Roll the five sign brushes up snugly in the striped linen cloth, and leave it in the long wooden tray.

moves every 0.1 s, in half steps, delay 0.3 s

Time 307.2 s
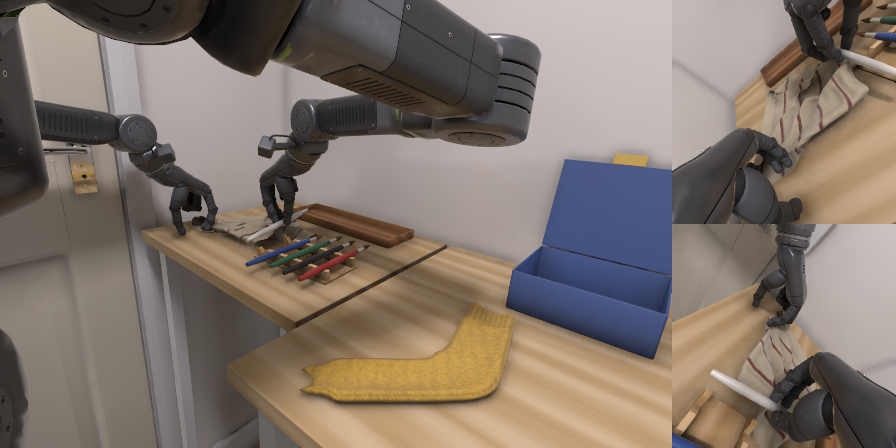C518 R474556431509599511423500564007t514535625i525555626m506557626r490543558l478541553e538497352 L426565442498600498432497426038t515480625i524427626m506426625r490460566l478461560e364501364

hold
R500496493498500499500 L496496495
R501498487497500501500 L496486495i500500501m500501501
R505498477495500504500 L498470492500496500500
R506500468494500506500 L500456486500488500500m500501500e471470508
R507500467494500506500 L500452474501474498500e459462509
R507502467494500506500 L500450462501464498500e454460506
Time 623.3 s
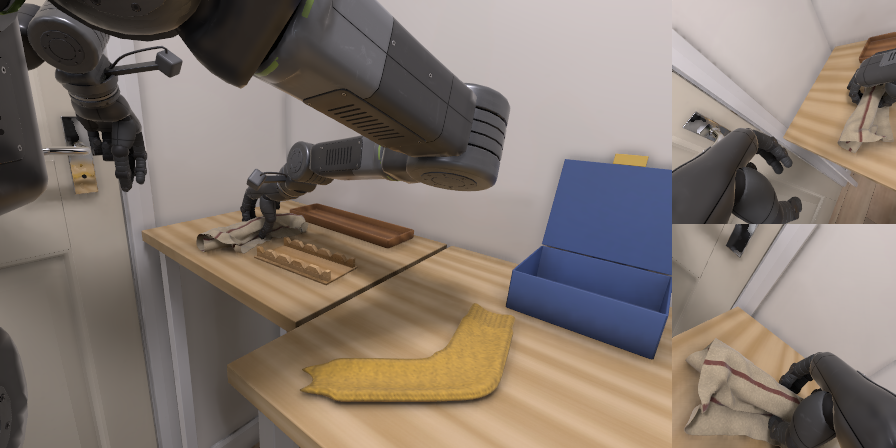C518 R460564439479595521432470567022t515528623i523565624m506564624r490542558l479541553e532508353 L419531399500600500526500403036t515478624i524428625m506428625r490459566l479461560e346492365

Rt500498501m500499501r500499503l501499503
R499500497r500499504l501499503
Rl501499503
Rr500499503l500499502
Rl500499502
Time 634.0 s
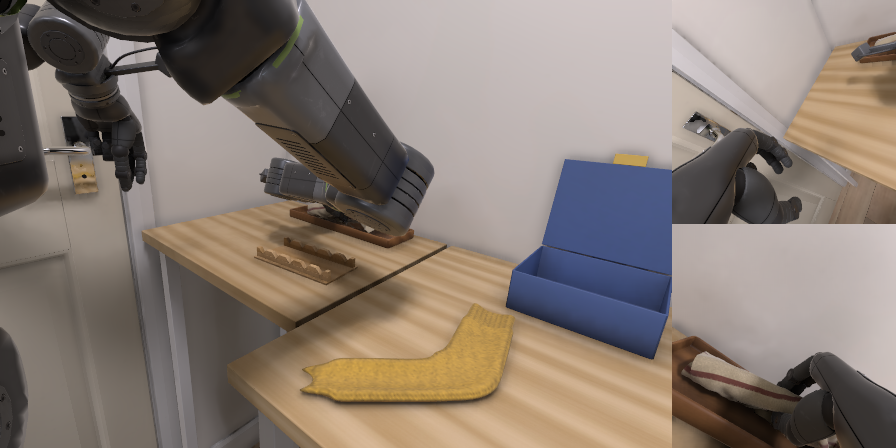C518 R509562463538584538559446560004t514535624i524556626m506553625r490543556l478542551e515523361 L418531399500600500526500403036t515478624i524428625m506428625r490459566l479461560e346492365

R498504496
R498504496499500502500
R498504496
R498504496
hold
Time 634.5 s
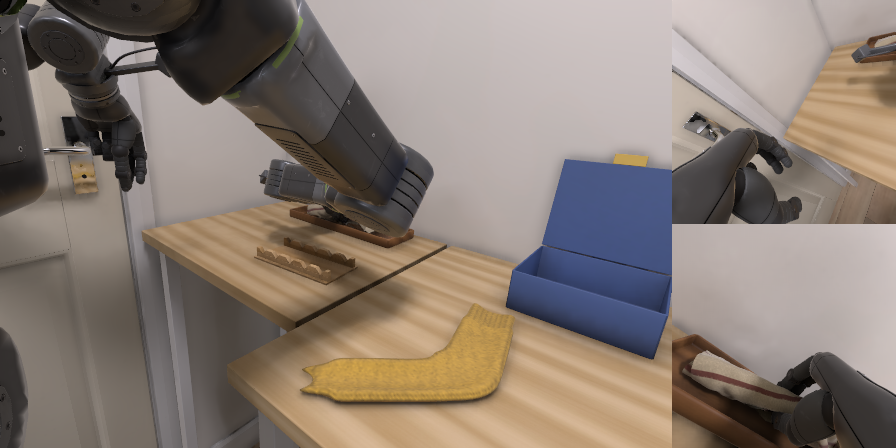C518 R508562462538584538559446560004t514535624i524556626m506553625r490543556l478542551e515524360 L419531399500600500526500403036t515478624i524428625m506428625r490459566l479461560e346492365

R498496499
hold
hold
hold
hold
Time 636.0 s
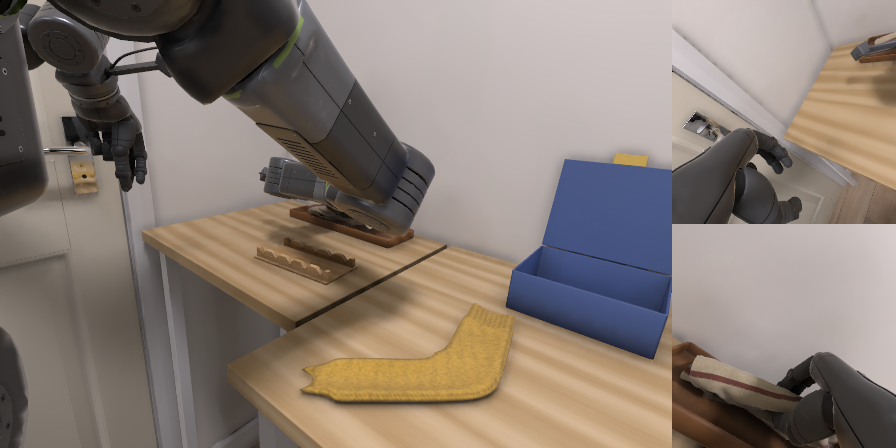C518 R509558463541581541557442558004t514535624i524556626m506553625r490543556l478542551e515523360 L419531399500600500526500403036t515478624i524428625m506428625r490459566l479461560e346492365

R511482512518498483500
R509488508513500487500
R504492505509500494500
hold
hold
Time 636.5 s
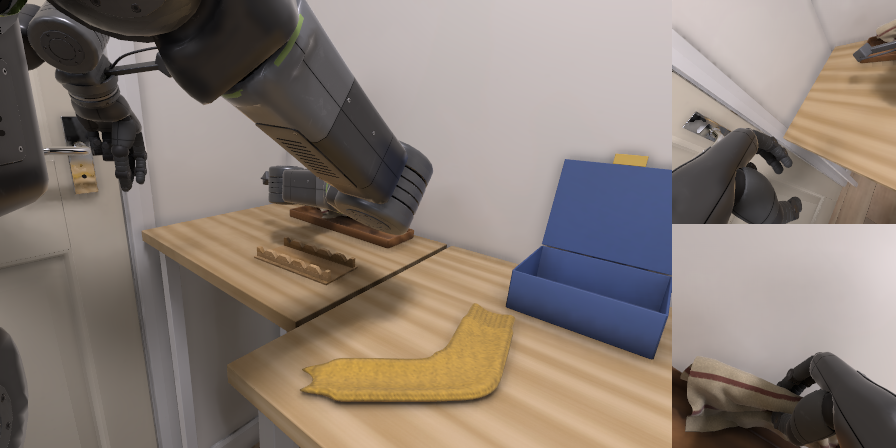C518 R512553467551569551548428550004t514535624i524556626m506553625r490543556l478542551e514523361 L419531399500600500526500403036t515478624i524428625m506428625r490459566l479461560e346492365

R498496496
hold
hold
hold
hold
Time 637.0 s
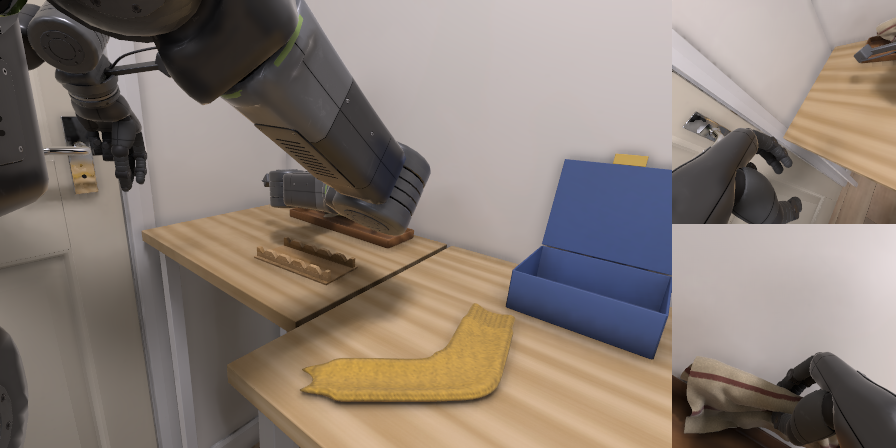C518 R513553467552567553547426548004t514535624i524556626m506553625r490543556l478542551e514524361 L418531399500600500526500403036t515478624i524428625m506428625r490459566l479461560e346492365

R499502497
R499508497
R498518499
R498522499
R496520495
R492512490
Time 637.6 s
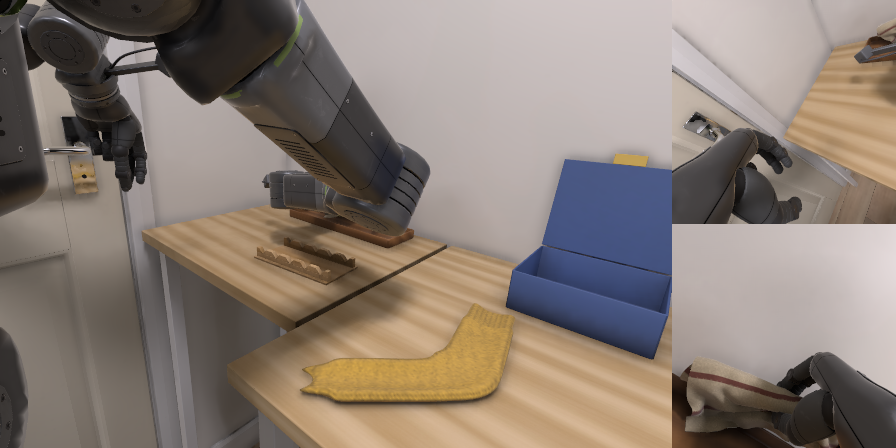C518 R513554467552567553547426548004t514535624i524556626m506553625r490543556l478542551e514524361 L418531399500600500526500403036t515478624i524428625m506428625r490459566l479461560e346492365

R490508486497502501500
R486506484496500502500
R486504484494500506500
R486502484493500507500
R490502486492500509500
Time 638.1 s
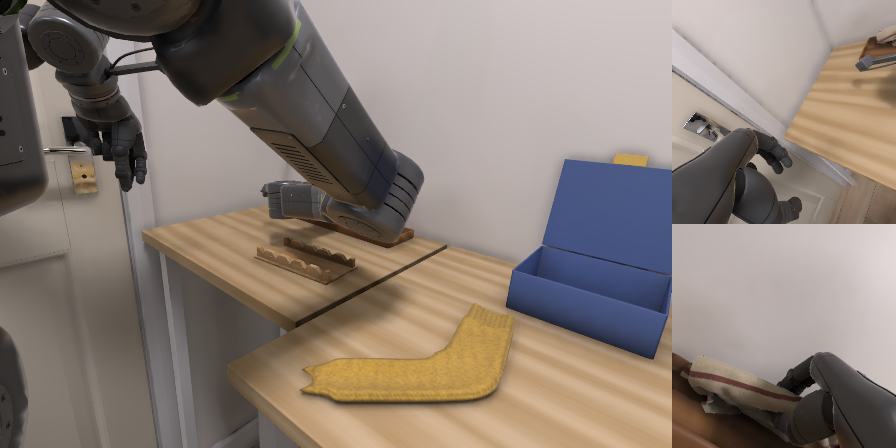C518 R512558466552567553547426548004t514535624i524556626m506553625r490543556l478542551e512526361 L419531399500600500526500403036t515478624i524428625m506428625r490459566l479461560e346492365

R489502488490500508500
R492502490488500511500e508492503
R493502493487500513500e507490504
R496502495486500515500
R497502498487500513500
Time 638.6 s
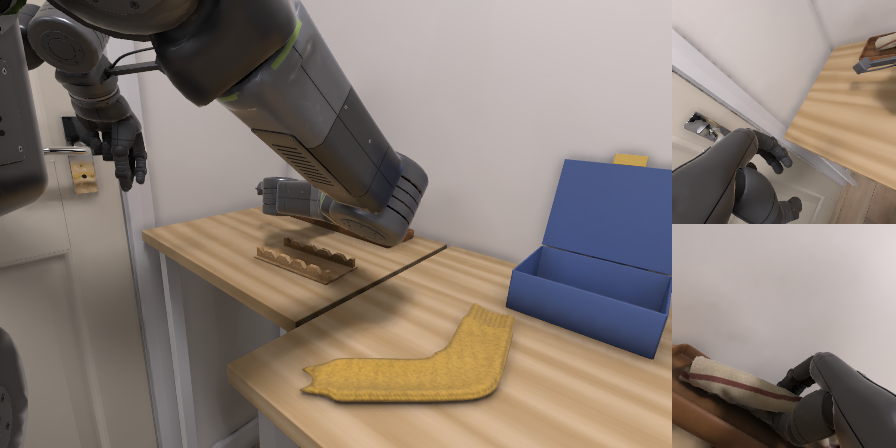C518 R509560463548574548551432553004t514535624i524556626m506553625r490543556l478542551e513526359 L418531399500600500526500403036t515478624i524428625m506428625r490459566l479461560e346492365

R499502497488500511500
R499500497492500509500
R499498497
hold
hold
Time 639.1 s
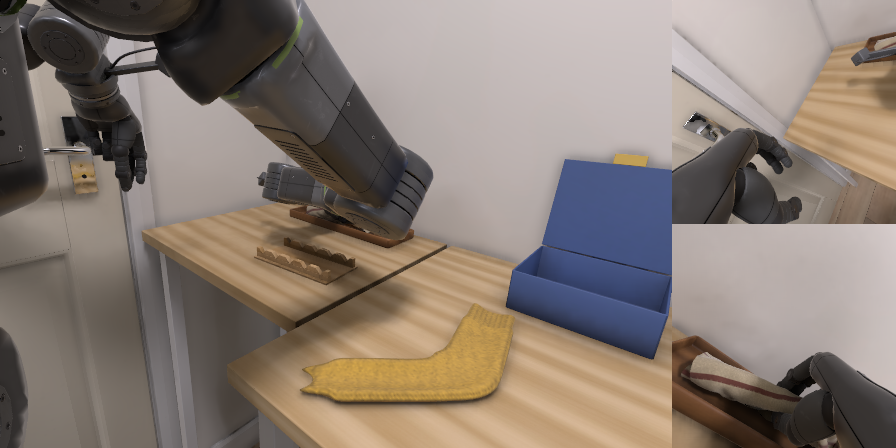C518 R508562462539583540558444559004t514535624i524556626m506553625r490543556l478542551e514524360 L419531399500600500526500403036t515478624i524428625m506428625r490459566l479461560e346492365

hold
hold
Rt502504499i499499499m500501499r500500501l501499501
Rt501495500i500508500m500511500r500500504l501499502
Rt501488501i500514500m500517501r500499506l501497506
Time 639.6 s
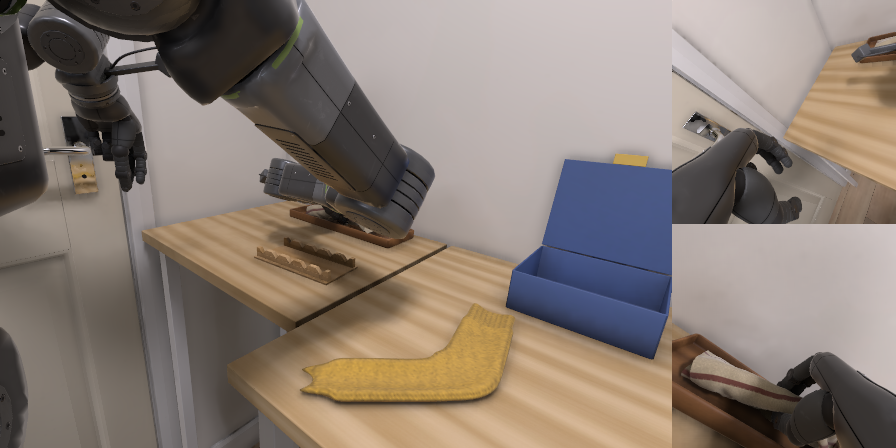C518 R508562462537585538559447560004t514535624i524556626m506553625r490543556l478542551e515524360 L419531399500600500526500403036t515478624i524428625m506428625r490459566l479461560e346492365

Rt500487501i500514500m500516501l501498507
hold
Rt500493500r500500502
Rt500493500r500500502l500500501
R498500499t500493500l500500501
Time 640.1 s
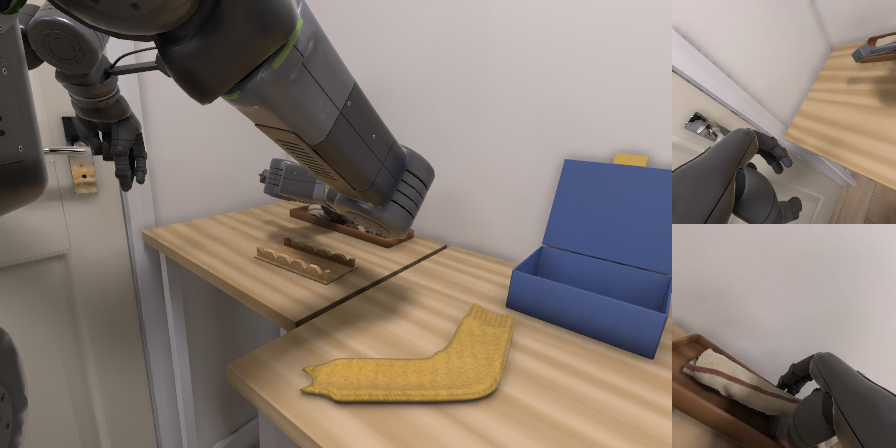C518 R508562462537585538559447560025t515528624i524568625m506568625r490542562l479539557e515524360 L418531399500600500526500403036t515478624i524428625m506428625r490459566l479461560e346492365

Rt500492501r500499501
Rt500492501m500501500r500499501
R498496496497500501500t500491501
R498492496496500502500t501489501i500502500m500502500r500499501
R497482498493500507500t500489501m500502500
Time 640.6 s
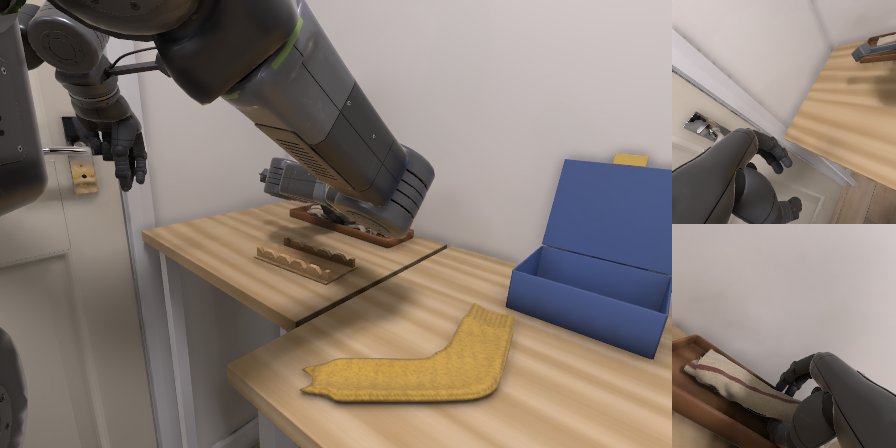C518 R508562462537585538559447560032t515525624i524572625m506571625r490542564l479539560e515524360 L418531399500600500526500403036t515478624i524428625m506428625r490459566l479461560e346492365

R495474497490500508500t500490500i500502500m500502500
R493462493488500511500t500492500i500503500m500502500
R490454489487500513500t500501500m500502500
R486444484485500516500t500505500
R479436477482500517500t500506500
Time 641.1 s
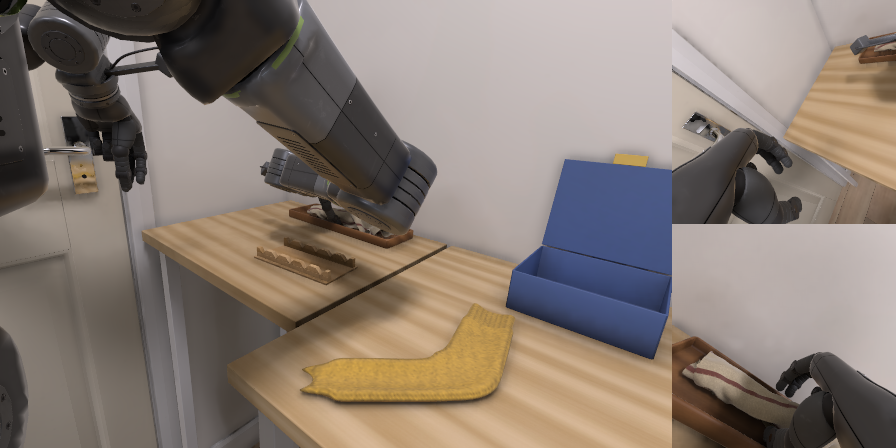C518 R508560462534588534561452563045t515514625i524573625m506574625r490540566l479539560e515523361 L419531399500600500526500403036t515478624i524428625m506428625r490459566l479461560e346492365

R466430467483500515500e511472512
R457430456484500514500
R446438443487500513500
R441446437489500510500
R446460443493500507500
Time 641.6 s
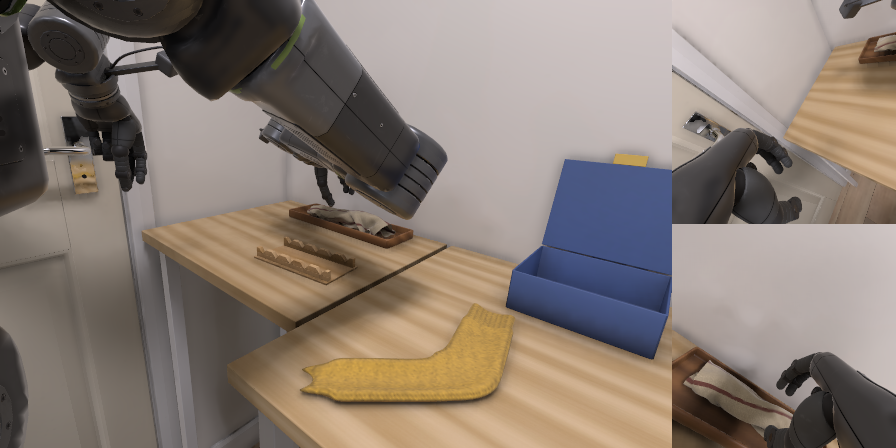C518 R503547457522595522566468568044t515517624i524576625m506576625r490540566l479539560e518518362 L419531399500600500526500403036t515478624i524428625m506428625r490459566l479461560e346492365

R458470457
R477484476
R490494489
hold
hold
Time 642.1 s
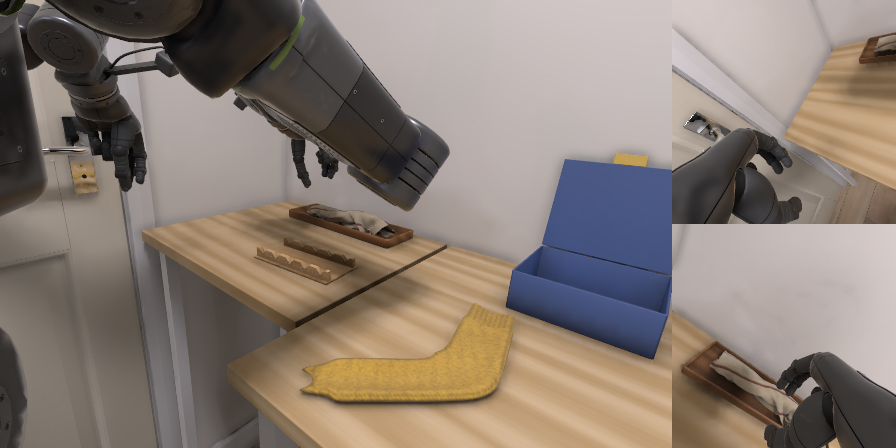C518 R491536444515598515568479570044t515517624i524576625m506576625r490540566l479539560e518516363 L418531399500600500526500403036t515478624i524428625m506428625r490459566l479461560e346492365

R498496499498500499500
hold
hold
hold
hold
hold
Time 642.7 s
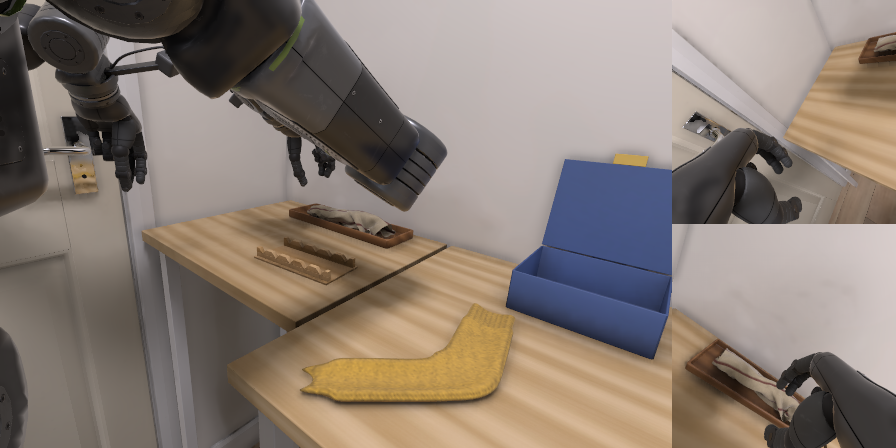C518 R490535443515598514568479570044t515517624i524576625m506576625r490540566l479539560e518516364 L419531399500600500526500403036t515478624i524428625m506428625r490459566l479461560e346492365

hold
hold
hold
hold
hold
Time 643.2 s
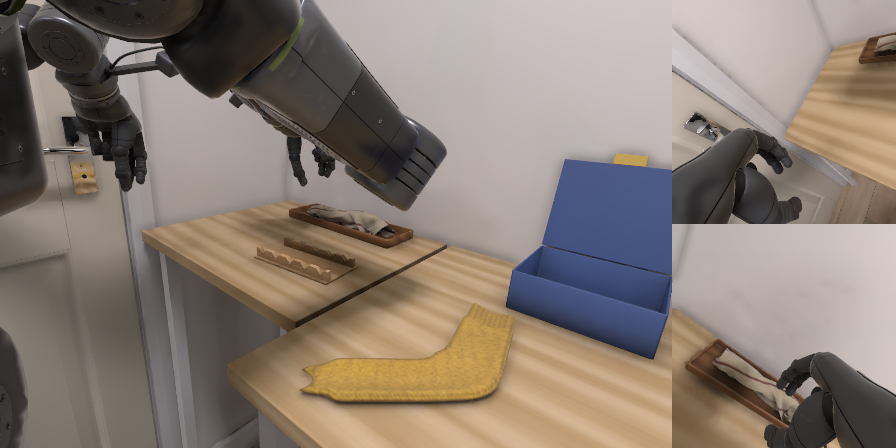C518 R490535443515598514568479570044t515517624i524576625m506576625r490540566l479539560e518516364 L419531399500600500526500403036t515478624i524428625m506428625r490459566l479461560e346492365

hold
hold
hold
hold
hold
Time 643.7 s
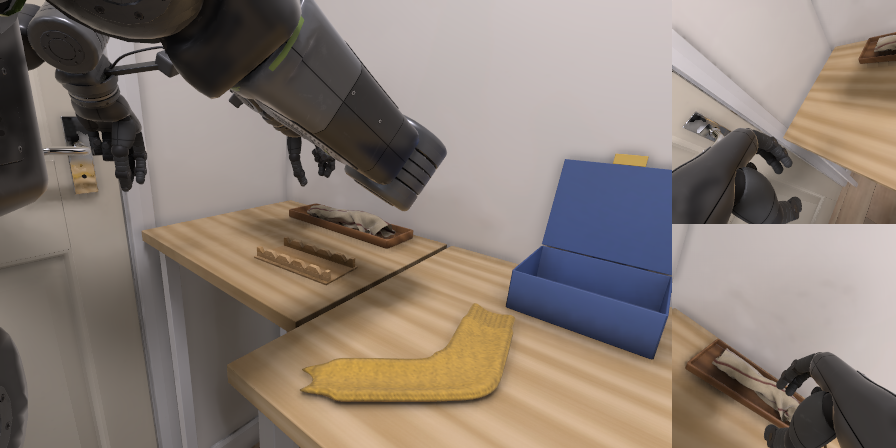C518 R490535443515598514568479570044t515517624i524576625m506576625r490540566l479539560e518516364 L418531399500600500526500403036t515478624i524428625m506428625r490459566l479461560e346492365

done
